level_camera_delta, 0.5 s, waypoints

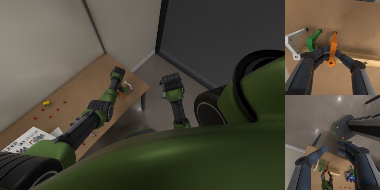R 144 687 289, 2 99 -13, -15 -12 -98, 25, tips 0 -22 146, 12 21 147, -12 21 147. L -205 915 406, 3 100 4, -67 5 -74, 7, tips 0 12 146, 12 -11 147, -12 -12 146. Base. Camera 1006, 0 93 38, 100 0 0

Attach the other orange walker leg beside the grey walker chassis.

R500500500500500500501t500500499i500500500m500500500 L490457497512485491493t500490496i500508497m500506498 B500500500
